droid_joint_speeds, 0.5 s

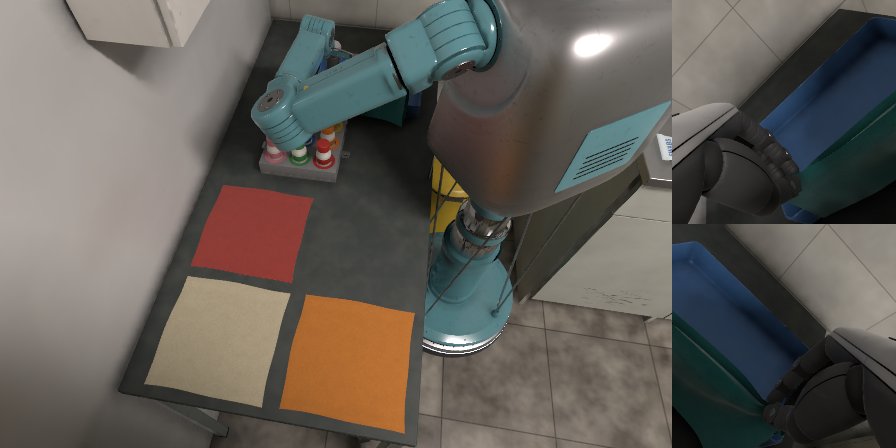R joints 66 -16 -98 85 37 -115 132, 345 101 124, -1 0 -100, 83 -55 -1, 0, tips 16 41 123, 20 54 124, 3 49 124. L joints 31 59 -43 112 55 -54 9, 452 258 124, 0 1 -100, -84 55 1, 2, tips 16 -46 122, 20 -60 125, 4 -66 123. Torso joints 379. Base. Camera -425 640 885, 49 -22 -84, -41 -91 0

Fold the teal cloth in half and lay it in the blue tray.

[-0.03, 0.12, 0.03, -0.03, -0.10, 0.10, -0.12, 1.00, 0.000, 0.000, 0.000, 0.000, 0.000, 0.000, 0.000, 0.000, 0.000, 0.11, -0.21, -0.06, -0.20, -0.06, -0.04, -0.06, 1.00, 0.000, 0.000, 0.000, 0.000, 0.000, 0.000, 0.000, 0.000, 0.000, -0.001, 0.000, 0.000, 0.000]
